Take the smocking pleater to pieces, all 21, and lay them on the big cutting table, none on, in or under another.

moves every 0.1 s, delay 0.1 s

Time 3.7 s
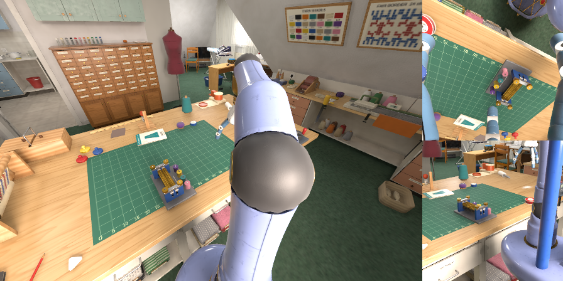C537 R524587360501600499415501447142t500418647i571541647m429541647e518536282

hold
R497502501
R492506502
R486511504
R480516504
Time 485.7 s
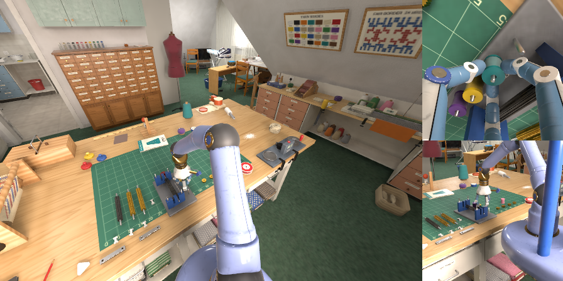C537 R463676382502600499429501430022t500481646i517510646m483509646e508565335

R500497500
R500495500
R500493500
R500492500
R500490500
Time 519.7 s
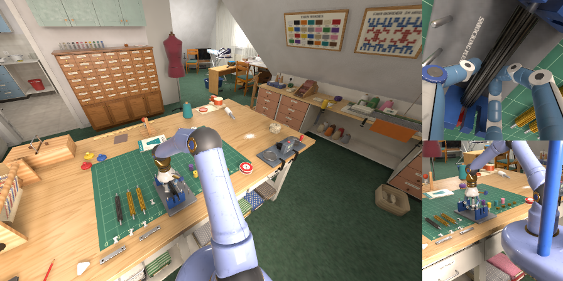C537 R444676377501600499419501442013t500477646i507508642m493508642e496568335

Rt500499500i501500500m499500500
Rt500499500i501500500m499500500
Rt500498500i502500500m498500500
Rt500498500i502500500m498500500
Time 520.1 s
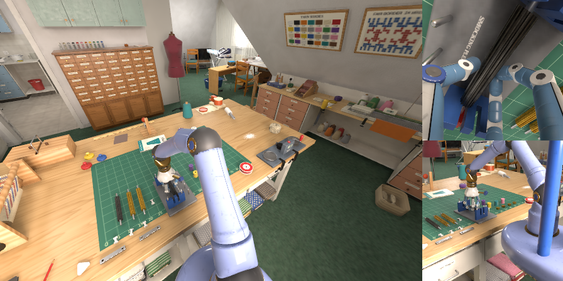C537 R444676378501600499419501442018t500474647i508510642m492510642e496568335

Rt500495499i508503501m491503501
Rt500493500i517506503m483506503
Rt500496500i520507504m479507504
Rt500499500i513504503m487504503
Ri505501502m495501502
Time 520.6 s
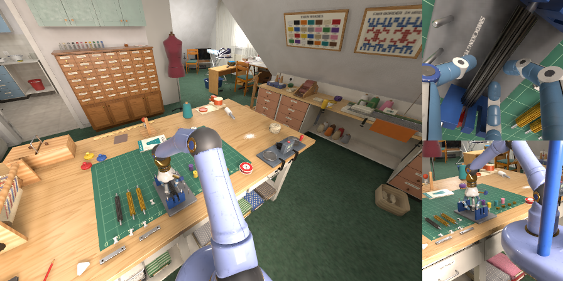C537 R444676378502600499419501442043t500468647i524515645m476515645e496568335

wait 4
R500500499
hold
R500500500
hold
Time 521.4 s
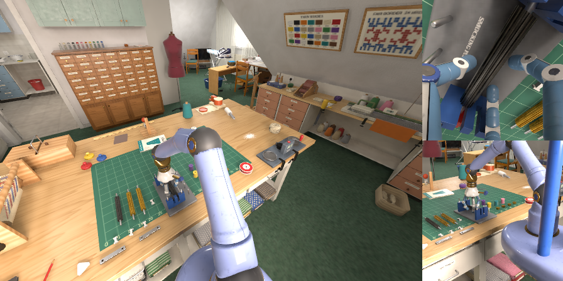C537 R444676377502600499419501442045t500469646i526515647m474515646e496568335

hold
R500500501501500501500
R499500502503500502500
R498500503504500503500
R497499503505500504500
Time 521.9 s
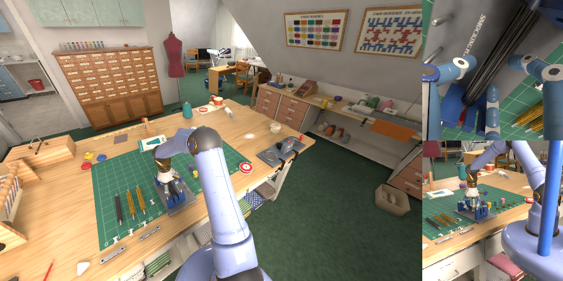C537 R443676378500600502419501442045t500469646i526515647m474515646e496567335

R498499504507500505500
R498499505507500505500
R498500504506500504500
R497500503505500504500
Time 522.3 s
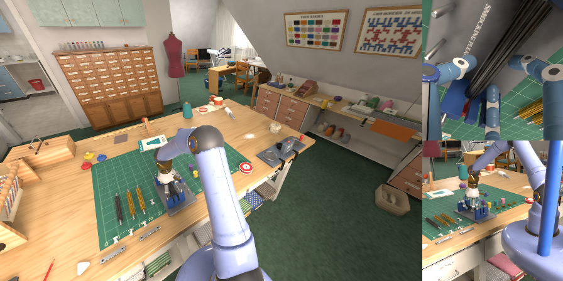C537 R442676380493599511419501442045t500469646i526515647m474515646e497565333

R498500502504500503500
R499500502503500502500
hold
hold
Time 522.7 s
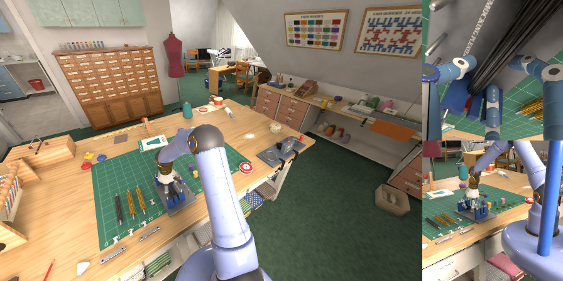C537 R441677381489598516419501442045t500469646i526515647m474515646e497563331

hold
Rt500505500i495497500m504497500
Rt500511500i490494500m509495500
Rt500511500i489494500m510494500
Rt500511500i490494500m510494500
Rt500502498i497498497m503498498
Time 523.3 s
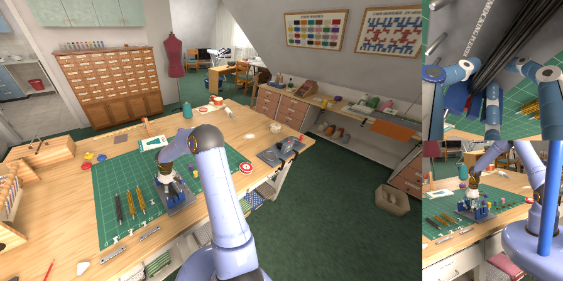C537 R441677381489598516419501442028t500477647i518511647m481511647e497563331

Rt500509495i490494493m510493493
Rt500516490i483489487m517488487
Rt500518491
Rt500521490i487488491m513488492
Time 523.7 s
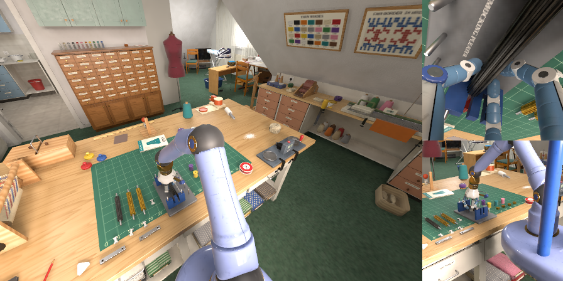C537 R441677381489598516419501442016t500478646i509509642m490509642e497563331

Ri493488495m506489496
Rt500522490i495488496m504489497
Rt500520490i495487495m504488496
hold
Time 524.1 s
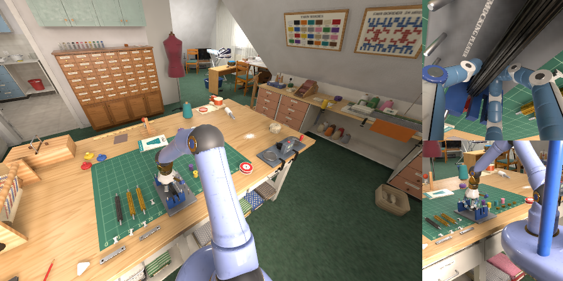C537 R441677381489598516419501442014t500478646i507509642m493509642e497563331

Ri495485494m503487496
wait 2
Ri497485494m502487496
R501497500
Rt500522489m501486496
Ri498485495m500486497
hold
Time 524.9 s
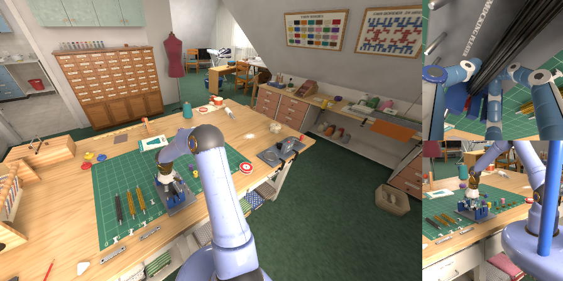C537 R441677381489598516419501442014t500477646i507508642m492508642e497563331

hold
R501497500i499484495m499486497
R501496500
R501494500t500522488i500484495m498485496
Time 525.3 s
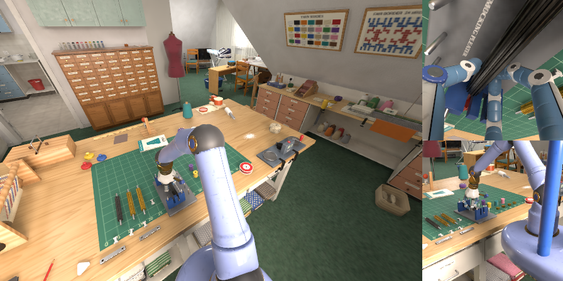C537 R441676381489598516419501442014t500477646i508508643m492508643e498563331

R501494500
R501494500
R501494500
R501493500
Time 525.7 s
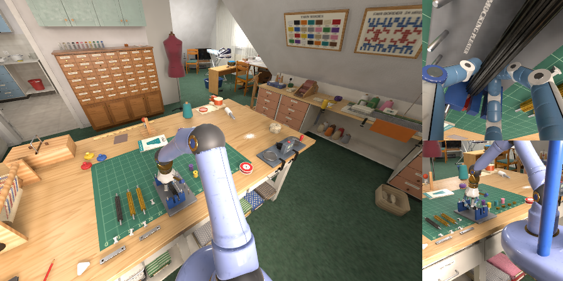C537 R441675381489598516419501442014t500477646i508507643m492507642e498562330

R501494501t500523488m498486497
hold
hold
hold
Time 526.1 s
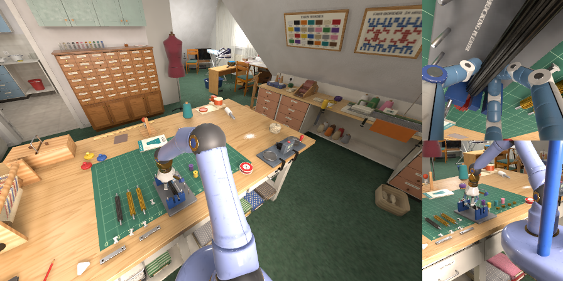C537 R441673381489598516419501442014t500477646i508507643m492508642e498562330

R501496500
R501495500
R501494500
R501493500
R501491499
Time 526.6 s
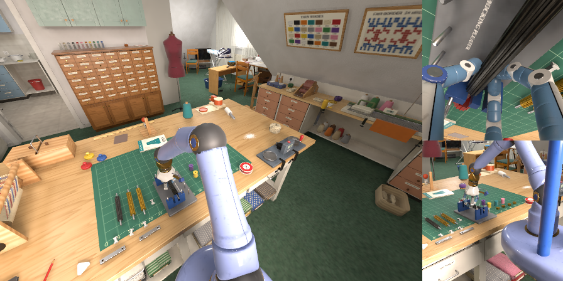C537 R441672381489598516419501442014t500477646i508507643m492508642e499561329

R501491499
R501491500
R501492500
R501491500
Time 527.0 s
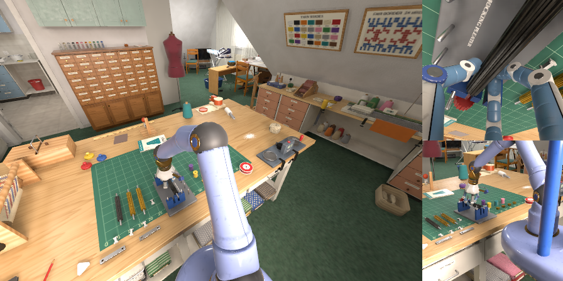C537 R441669381489598516419501442014t500477646i508507643m492508642e500559328

R501491500
R500491499
R499489499
R500488500
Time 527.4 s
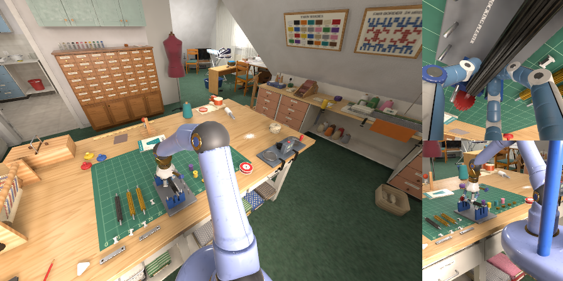C537 R441666381489598516419501442014t500476646i508507643m492507642e500558327

R501488500
R501489500
R500488500
R499488500
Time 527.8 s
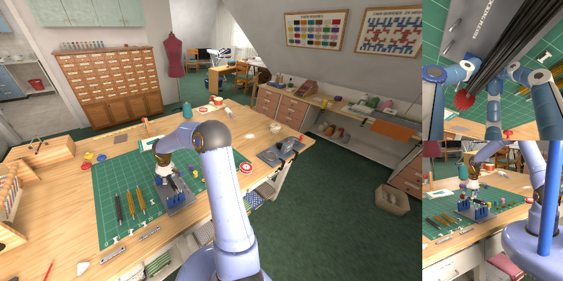C537 R442661381489598516419501442014t500476646i508507643m492507642e501556325

R500488500
R500489500
R500491499
R500494499
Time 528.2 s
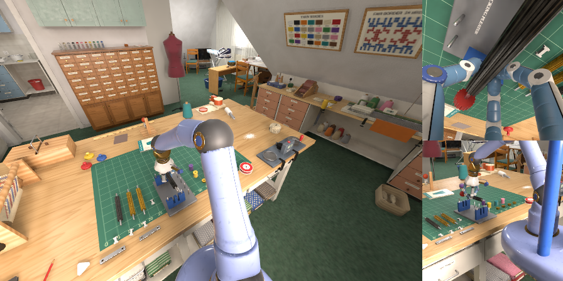C537 R441657381489598516419501442014t500476646i508507643m492507642e502555324

R500495500
hold
hold
hold
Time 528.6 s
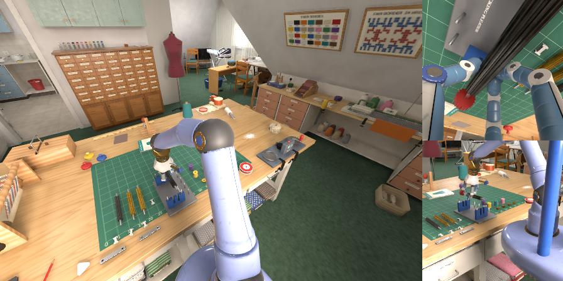C537 R441656381489598516419501442014t500476646i508507643m492507642e502555324

hold
R501499500
hold
R500499500
R500499500
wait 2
R497499498
R494499497
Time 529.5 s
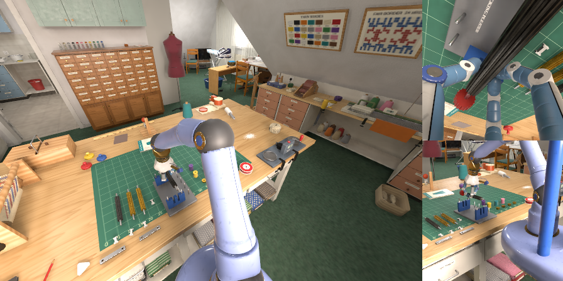C537 R441656381489598516419500442014t500476646i508507643m492507642e502555324

R490499495
R487498494
R484499493
R481500491501501500500
